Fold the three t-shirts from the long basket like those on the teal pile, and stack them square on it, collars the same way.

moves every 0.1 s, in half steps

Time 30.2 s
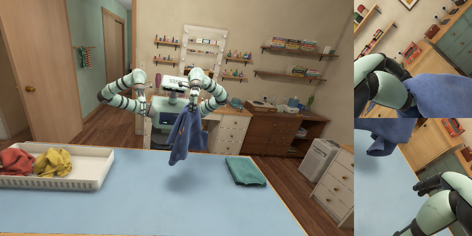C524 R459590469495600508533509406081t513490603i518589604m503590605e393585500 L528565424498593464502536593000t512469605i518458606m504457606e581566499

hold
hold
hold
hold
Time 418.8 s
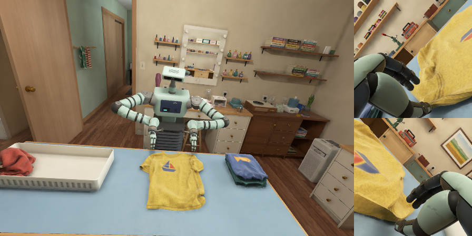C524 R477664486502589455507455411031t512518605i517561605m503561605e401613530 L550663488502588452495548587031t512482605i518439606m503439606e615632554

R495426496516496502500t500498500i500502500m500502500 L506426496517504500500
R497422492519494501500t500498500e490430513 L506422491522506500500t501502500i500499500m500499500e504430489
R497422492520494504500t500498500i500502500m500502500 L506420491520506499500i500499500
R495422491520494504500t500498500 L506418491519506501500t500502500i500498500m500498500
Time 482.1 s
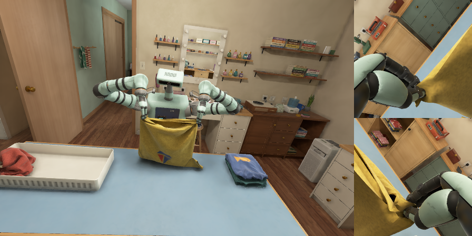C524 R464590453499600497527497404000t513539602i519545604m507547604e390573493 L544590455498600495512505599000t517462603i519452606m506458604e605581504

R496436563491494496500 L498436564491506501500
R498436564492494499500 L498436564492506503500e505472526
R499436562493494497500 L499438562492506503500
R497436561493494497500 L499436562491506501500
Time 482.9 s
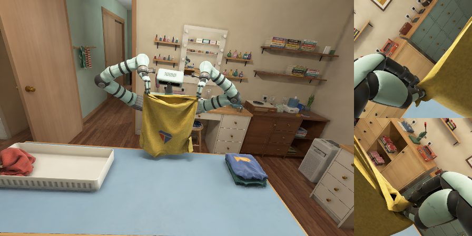C524 R463564479504598483534482408000t513539602i519545604m507547604e388560507 L543563480495598480520520596000t517462603i519452606m506458603e607566518

R494450558493498497500 L498450558493500501500
R494452558494500498500 L496452557493500501500
R495456556494500498500 L495456554495500502500
R498472536 L496472537
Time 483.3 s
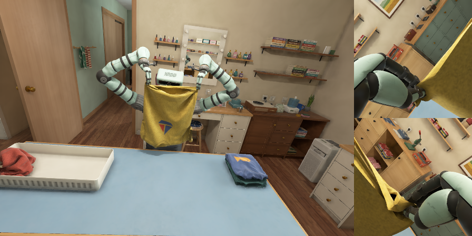C524 R462554491507597478534477409000t513539602i519545604m507547604e388555514 L543553492494597475520525595000t517462603i519452606m506458603e606559525

R498490514 L498488514
R499498502 L499496502
R499498502 L499498502
R500496506 L500498506
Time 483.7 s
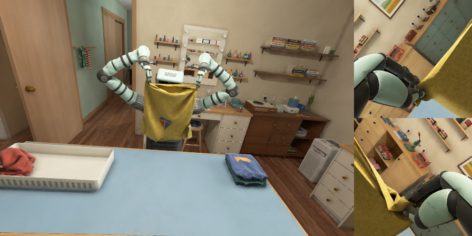C524 R462553493507597478534477409000t513539602i519545604m507547604e389555514 L542552494494597476520525595000t517462603i519452606m506458603e605558526

R499498508 L499500508
R500514504504500501500 L500514506503500499500
R500530500507500503500 L500530500507500499500e507516488
R500538496507500503500 L500538494509500499500
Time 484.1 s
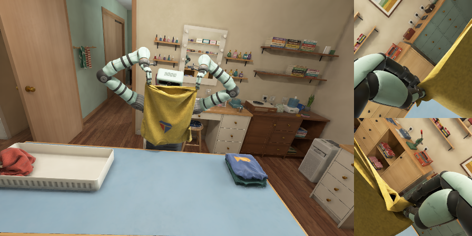C524 R462556493506598480534480408000t513539602i519545604m507547604e388556514 L542556495494597478520523595000t517462603i519452606m506458603e606560526

R500538494507500503500 L500538494509500499500
R499538497509500504500 L501536498508500497500
R499536497509500504500 L501536496508500497500
R502530479 L502530479
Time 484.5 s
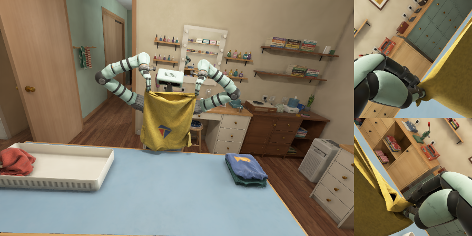C524 R462565492503599487535486407000t513539602i519545604m507547604e386558513 L542565493496599484520516597000t517462603i519452606m506458603e608563525

R502526458 L503524460
R503526450 L505522450
R502522453 L503522454
R500510474 L502512475
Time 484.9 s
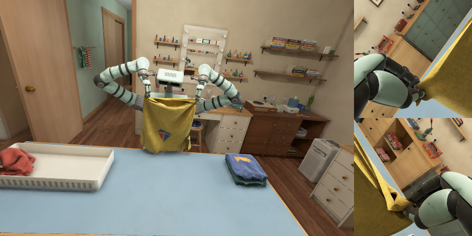C524 R463572481503599488535488407000t513539602i519545604m507547604e386562508 L543571483496599485520515597000t517462603i519452606m506458603e609568520

R500500496
hold
hold
hold
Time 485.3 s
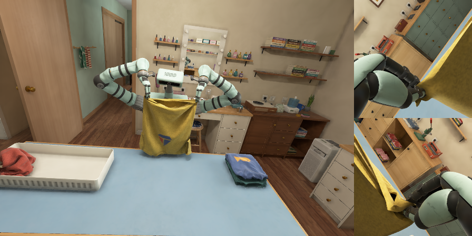C524 R463572481503599487535487407000t513539602i519545604m507547604e386563508 L543572482496599485520516597000t517462603i519452606m506458603e609568520

hold
hold
R501508481 L502508479
R505522461 L503520460
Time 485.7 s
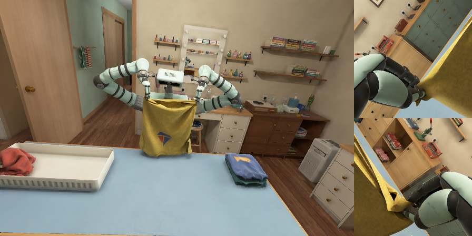C524 R463573479503599487535487407000t513539602i519545604m507547604e386563507 L543573480496599485520516597000t517462603i519452606m506458603e609569519

R505534450 L504534452e502534468
R504542452500502500500 L504542452
R503546456 L503544454500498500500
R500546457498502499500 L502546458
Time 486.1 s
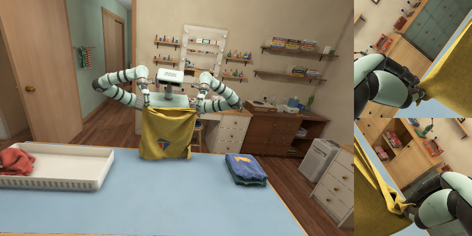C524 R464583467503599488534488407000t513539602i519545604m507547604e385568502 L544582469496599485520515597000t517462603i519452606m506458603e610576513

R499544454 L502544458
R502544453499502502500e503534471 L503544456500498500500
R502546453 L503546454
R502546453500504500500 L504546452497498501500
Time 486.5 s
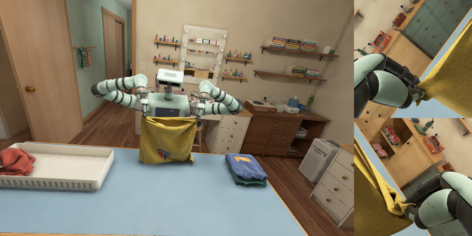C524 R464593457502599488533488406000t513539602i519545604m507547604e386575497 L545593458496599486519515597000t517462603i519452606m506458603e610585508

R503544456 L503544454497496501500
R503544456498502499500 L505546457
R503546456 L505546457
R503546456498502499500 L503546456500498500500
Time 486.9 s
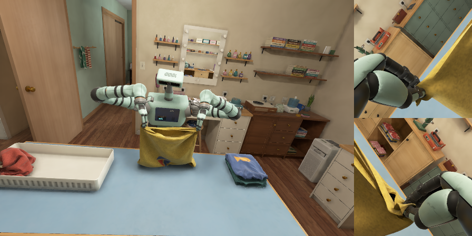C524 R465604446502599488531487406000t513539602i519545604m507547604e387581492 L546604448496599485517515597000t517462603i519452606m506458603e610593504

R503546454 L503546454
R505546455500502500500 L503546454498498499500
R503544454500504500500 L503544454
R503546454 L503544454498498499500
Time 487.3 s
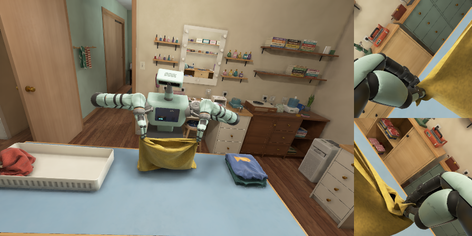C524 R466615435502599488529488405000t513539602i519545604m507547604e389588487 L546615437496599485516515598000t517462603i519452606m506458603e608602500

R503546454497502501500 L503544456e484546481
R501546455 L503544456498498499500
R501544455 L503544456
R501544455498502499500 L503542456497498501500
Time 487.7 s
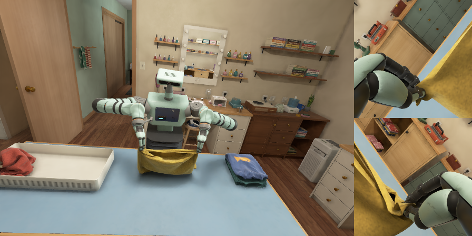C524 R467625424502599487529487405000t513539602i519545604m507547604e392595483 L547626426497599485515515598000t517462603i519452606m506458603e605610496

R500544457 L505542457
R502544458498500499500 L505542457
R505542457 L502540458
R505542457496500499500 L504542458
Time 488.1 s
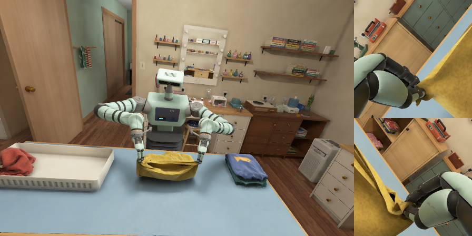C524 R468636414502599487528487405000t513539602i519545604m507547604e396602479 L548636416497599485514515598000t517462603i519452606m506458603e601617494

R503542456 L505542457496500500500
R501542455 L505540457
R502542458 L505542457
R504542458 L503542456
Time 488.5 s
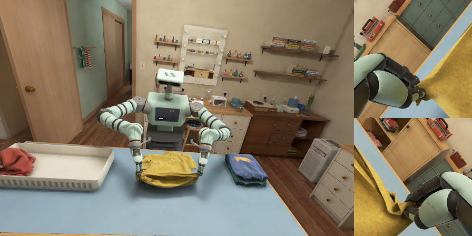C524 R469646404503599486528486405000t513539602i519545604m507547604e401609476 L549646406497599484514517598000t517462603i519452606m506458603e596624491

R504542458496500500500 L503542456
R503542456 L505540457496500500500
R501542455 L504540458
R501542455498502499500 L504542458
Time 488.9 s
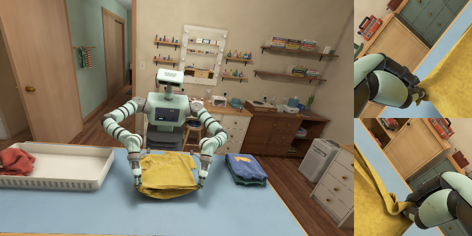C524 R469657394503599485529485405000t513539602i519545604m507547604e408615473 L549656395496598483514518597000t517462603i519452606m506458603e590628488

R502542458t505530479 L503542456
R501540460496500500500 L502540458
R501532466494500500500 L503530467494500500500
R502524475493502497500 L502522475491500501500
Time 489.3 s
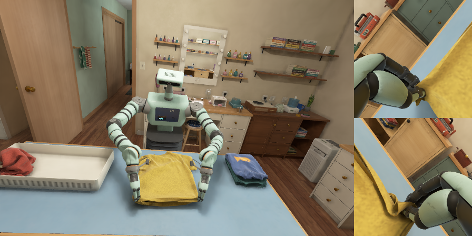C524 R470666384503599484528483406000t513539602i519545604m507547604e417621471 L550666386496598482514519597000t517462603i519452606m506458603e582631485

R500518478492500499500 L503518477491500501500
R498518478494500500500 L503516477493498501500
R500520478494502498500 L501518477493498501500
R502518479492500499500 L502518479494500500500
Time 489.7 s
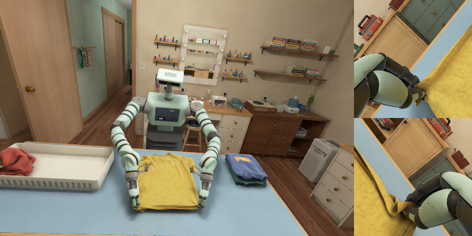C524 R470671378505598479528479406000t513539602i519545604m507547604e423624470 L550671380495597477513524596000t517462603i519452606m506458603e577632483

R502508490494500500500 L502508490
hold
R500496506
hold
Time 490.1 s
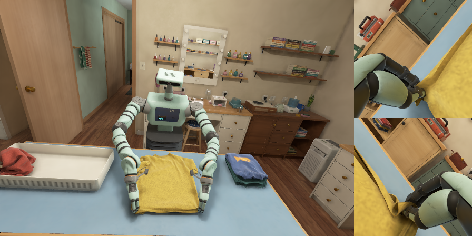C524 R471673376505597477528477407000t513539602i519545604m507547604e425625470 L551673378496597475514525596000t517462603i519452606m506458603e575632483

hold
hold
hold
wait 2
R499496504
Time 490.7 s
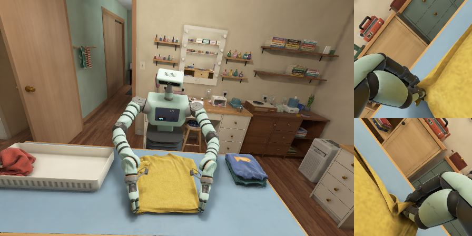C524 R471673376505597477528476407000t513539602i519545604m507547604e425625470 L551673378496597475514525596000t517462603i519452606m506458603e575632483

hold
Rt505530480 Li497528484
Rt504523486i498482491m497490495 Lt501473484i497523488m498507496
Rt501507497i498494497m497496498 Lt498491495i498510495m498500499
Rt500492502i499503500m498502500 Lt496507501i499499499m499493502
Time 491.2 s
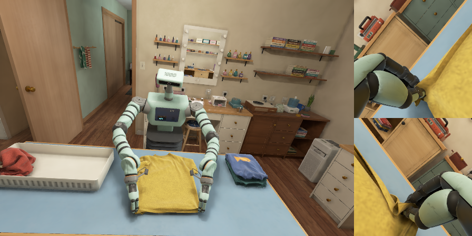C524 R471673376505597477528476407000t512538602i517546604m504547604e425625470 L551673378496597475514525596000t516463603i518452606m504458603e575632482

Rt501490503i500504501m499504501 Lt496509501i499498499m500491502
Rt501489503i500504501 Lt496510501m499491502
Lt497508501
Rt500498500i500501500 Lt499502500m500499500
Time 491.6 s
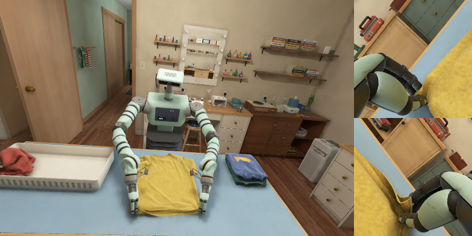C524 R470673376505597477527477407010t513528605i517550605m503550605e425625470 L551673378496597475514525596011t512473604i517450605m503449605e575632483

Rt500499500i500502500m500502500 Lt500502500i500497500m500498500
Rt500497500i500504500m500504500 Lt501502500i500496500m500497500
Rt500497500
hold
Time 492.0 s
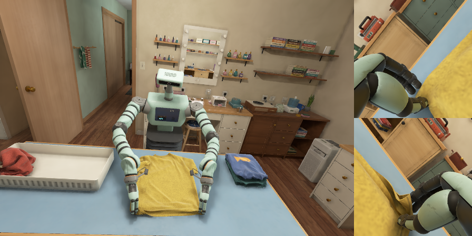C524 R470673376505597477528477407016t513525605i517554605m503554605e425625470 L551673378496597475514525596016t513475604i517447605m503446605e575632483

Lt500501500
hold
Rt500498500i500501500m500502500 Lt500503500i500497500m500498500
Rt500495500i500504500m500505500 Lt500505500i500495500m500496500
Rm500504500
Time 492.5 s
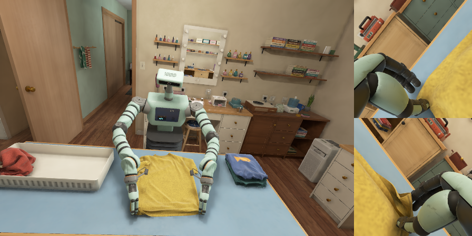C524 R470673376505597477528477407023t512522605i518557605m503557605e425625470 L551673378496597475514525596023t513478604i517443605m503443605e575632483

hold
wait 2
Rt500499500i500502500m500501500 Lt500502500i500498500m500497500
Rt500496500i500505500m500505500 Lt500505500i500496500m500495500
hold
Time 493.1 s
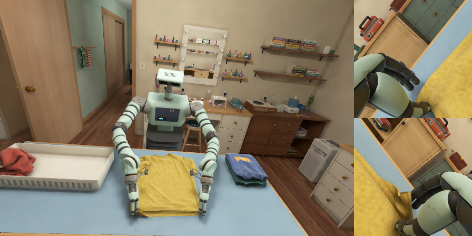C524 R470673376505597477528477407031t512518605i518561605m503561605e425625470 L551673378496597475514525596032t513483604i517439605m503438605e575632483

Rm500503500
hold
hold
L499496504497500501500
R500494496494500498500 L500494494493500501500
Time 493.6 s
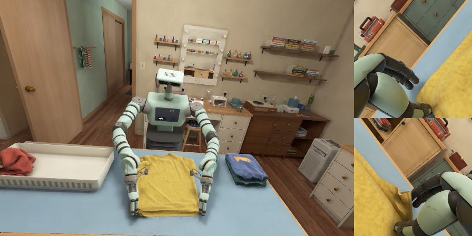C524 R470673376505597476527476407035t512516605i518563605m503563605e425625470 L551673377495596474514527595035t512485604i517437605m503437605e575632483

R500494485489500496500 L504494484487500501500
R497494481486500497500 L504492480484500502500
R497494481484500496500 L505492478484500502500
R499494482484500496500 L504492480484500502500
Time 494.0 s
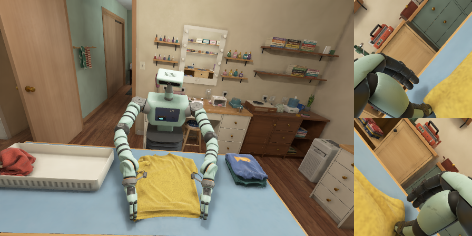C524 R470673370508594466527466410035t512516605i518563605m503563605e428626470 L552672371493593463513537592035t513485604i517437605m503437605e572632482

R498490484486500497500 L504490484484498502500
R500468496488500497500 L504468495487498501500
R499444508493500497500 L499444508
R498432516494500498500 L498432516496500500500
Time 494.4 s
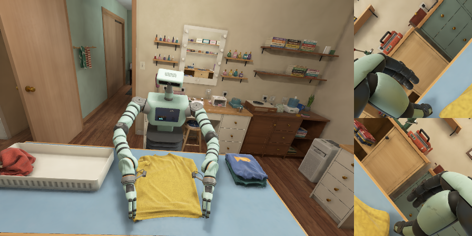C524 R470665368510591460526459413035t512516605i518563605m503563605e427625470 L552664369493590456512544589035t513485604i517437605m503437605e573631482

R498432521t500499500e466474499 L497432518496500500500i500499500
R499438534502500501500 L497436533503502499500
R498442553510498502500m500501500 L497440555509502499500
R496442563514498503500 L495440565513502499500e547482517
